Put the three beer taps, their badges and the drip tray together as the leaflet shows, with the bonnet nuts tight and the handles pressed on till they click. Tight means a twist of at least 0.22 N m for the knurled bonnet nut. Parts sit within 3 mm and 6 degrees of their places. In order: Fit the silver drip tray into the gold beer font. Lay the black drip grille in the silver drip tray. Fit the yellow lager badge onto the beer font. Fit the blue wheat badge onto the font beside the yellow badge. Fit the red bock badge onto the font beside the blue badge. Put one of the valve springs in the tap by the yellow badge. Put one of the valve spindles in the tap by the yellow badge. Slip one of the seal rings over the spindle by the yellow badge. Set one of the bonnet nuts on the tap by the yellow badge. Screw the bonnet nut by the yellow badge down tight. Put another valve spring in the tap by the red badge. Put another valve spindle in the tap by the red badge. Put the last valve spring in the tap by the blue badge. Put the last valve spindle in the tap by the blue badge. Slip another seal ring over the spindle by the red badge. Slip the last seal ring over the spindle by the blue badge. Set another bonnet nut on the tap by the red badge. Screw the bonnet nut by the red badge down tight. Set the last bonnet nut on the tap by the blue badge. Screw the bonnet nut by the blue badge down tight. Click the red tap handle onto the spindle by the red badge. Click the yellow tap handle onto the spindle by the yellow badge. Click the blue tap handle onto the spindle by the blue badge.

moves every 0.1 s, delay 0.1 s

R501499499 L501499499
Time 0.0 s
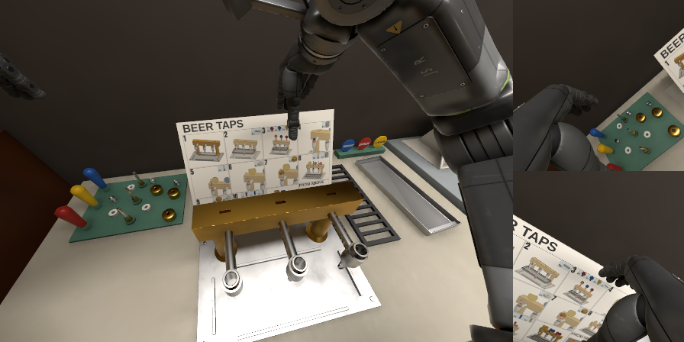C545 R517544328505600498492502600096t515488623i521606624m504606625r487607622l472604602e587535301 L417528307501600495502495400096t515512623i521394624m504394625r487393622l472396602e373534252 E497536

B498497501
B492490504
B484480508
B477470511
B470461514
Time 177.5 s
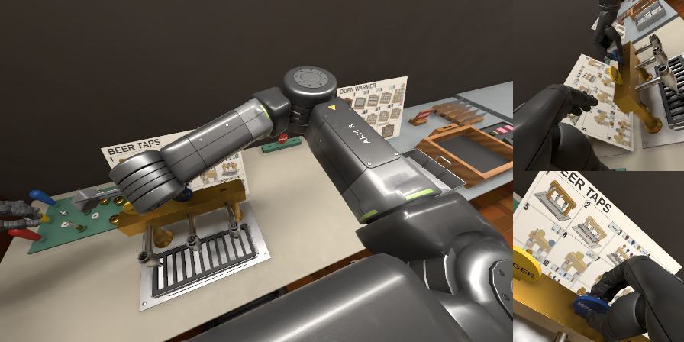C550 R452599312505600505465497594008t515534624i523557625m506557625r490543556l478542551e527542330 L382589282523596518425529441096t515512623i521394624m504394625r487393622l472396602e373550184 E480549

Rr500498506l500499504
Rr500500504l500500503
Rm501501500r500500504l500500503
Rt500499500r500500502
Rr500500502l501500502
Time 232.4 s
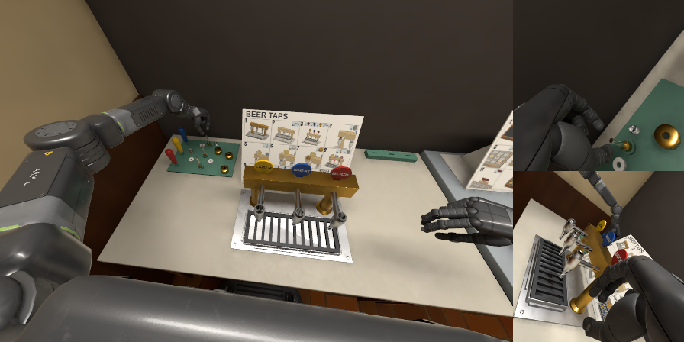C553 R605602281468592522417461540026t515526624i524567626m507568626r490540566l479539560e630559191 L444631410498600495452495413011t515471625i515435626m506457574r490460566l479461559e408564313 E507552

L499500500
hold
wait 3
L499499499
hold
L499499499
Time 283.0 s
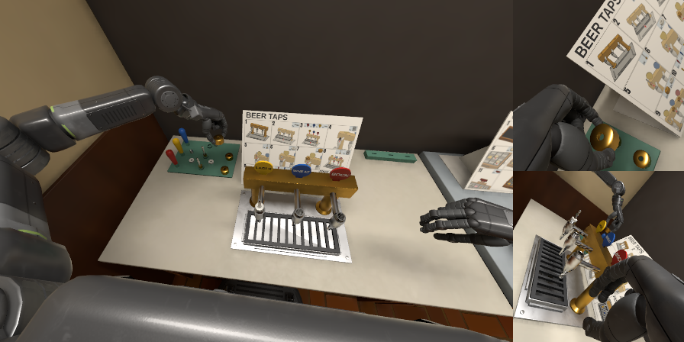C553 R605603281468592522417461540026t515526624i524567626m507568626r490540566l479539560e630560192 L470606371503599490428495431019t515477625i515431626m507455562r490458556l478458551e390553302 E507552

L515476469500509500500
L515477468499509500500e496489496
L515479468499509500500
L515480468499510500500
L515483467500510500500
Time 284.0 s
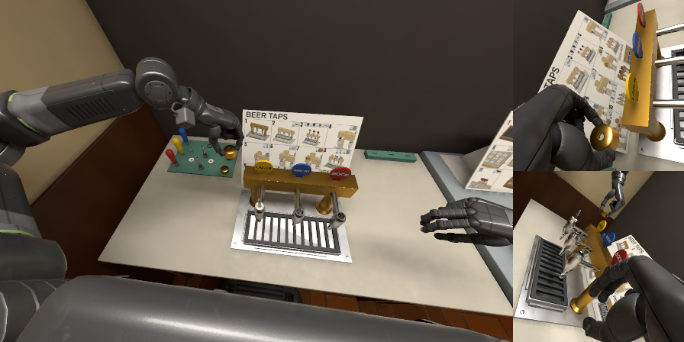C553 R605603281468592522417461540026t515526624i524567626m507568626r490540566l479539560e630559191 L487589337499599489410495457019t515477625i515431626m507455562r490458556l478458551e388545299 E507552

L521493465500509500500
L521495465500509500500
L521496465499508500500
L522497465499508499500e514492511
L522500464499508500500
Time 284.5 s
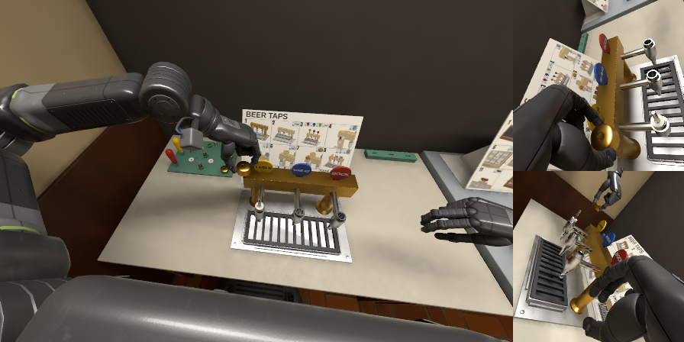C553 R605603281468592522417461540026t515526624i524567626m507568626r490540566l479539560e630560191 L498586319498599490405495470019t516477625i515431626m507455562r490457556l478458551e392543303 E507552

L521503465500507500500
L518507471500506500500
L513510479500505499500
L507513488
L502513495
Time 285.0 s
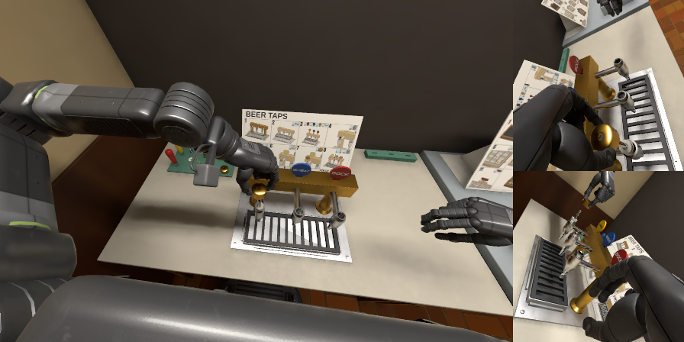C553 R604603281468592522417461540026t515526624i524567626m507568626r490540566l479539560e630560191 L507589304497599490402495481019t517477625i515431626m507455562r490457556l478458551e400540310 E507552

L500508499
L499503500
hold
hold
Lt500491498
hold
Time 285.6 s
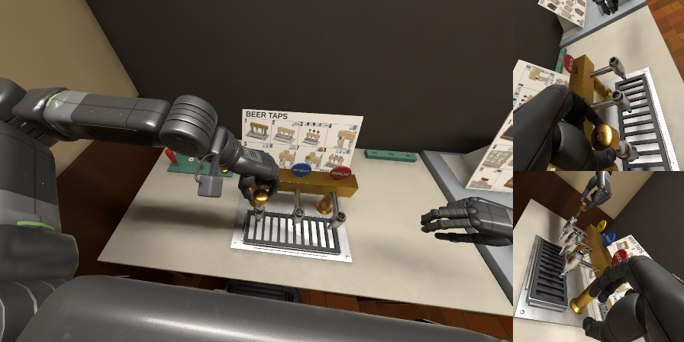C553 R605603281468592522417461540026t515526624i524567626m507568626r490540566l479539560e630560191 L508592303497599490402495481019t516477625i515431626m507455562r490457556l478458551e401543311 E507552

L499499502
L499500503
hold
hold
hold
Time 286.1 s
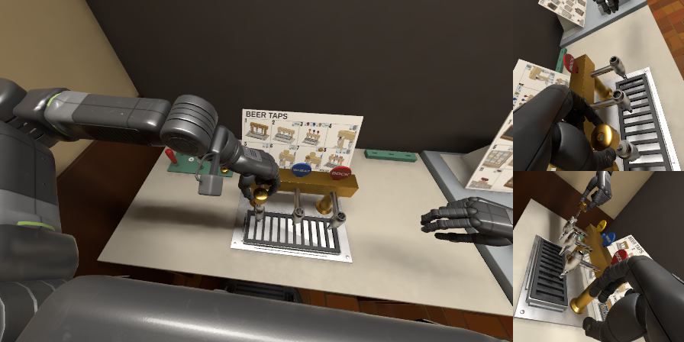C553 R605603281468592522417461540026t515526624i524567626m507568626r490540566l479539560e630560191 L508593304497599490402495481019t516477624i515431626m507455562r490457556l478458551e401543311 E507552

L498500501
L498501501501500500500
L497503501
L498503500501500501500
L498503501
L498502501501500500500
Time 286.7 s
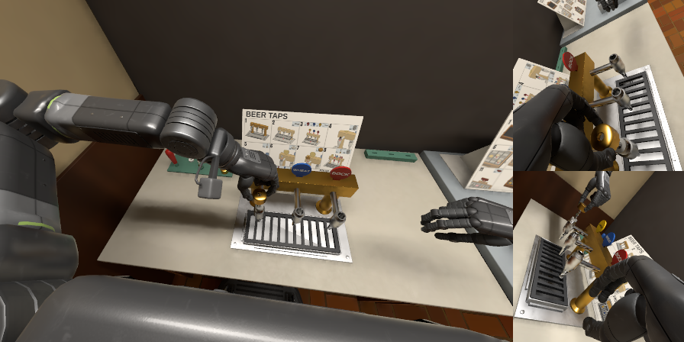C553 R605603281468592522417461540026t515526624i524567626m507568626r490540566l479539560e630560191 L507594304497600491402495481019t516477624i515431626m507455562r490457556l478458551e401543310 E507552

L498502501
hold
Lt499491498
hold
hold
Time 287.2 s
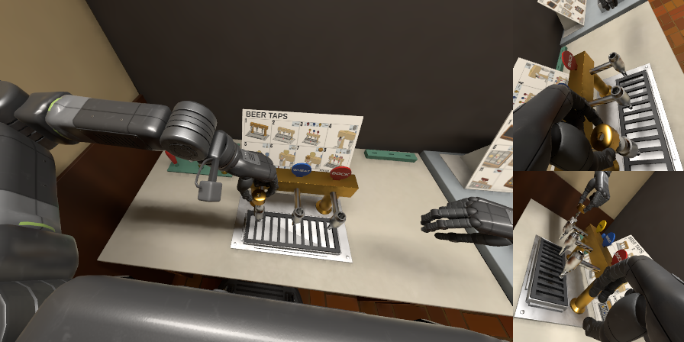C553 R605603281468592522417461540026t515526624i524567626m507568626r490540566l479539560e630560191 L507595304497600492402495481019t515477624i515431626m507455562r490457556l478458551e401544310 E507552

hold
L499500501
L499501501
L499503501
L499503500
L499503500
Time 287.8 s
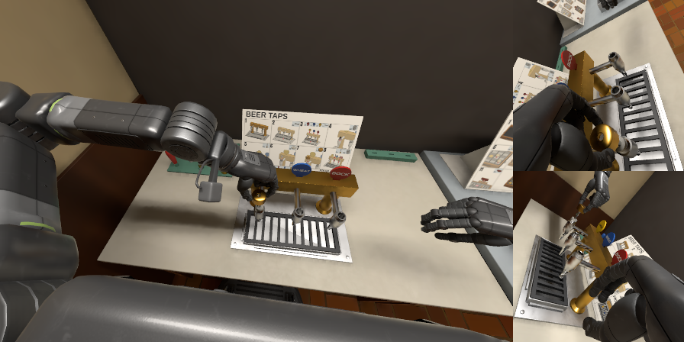C553 R605603281468592522417461540026t515526624i524567626m507568626r490540566l479539560e630560191 L507595304497600492402495481019t515477624i515431626m507455562r490457556l478458551e401544310 E507552

L499504500
L499505501
L498505501t502491499
L498504501
L498504501
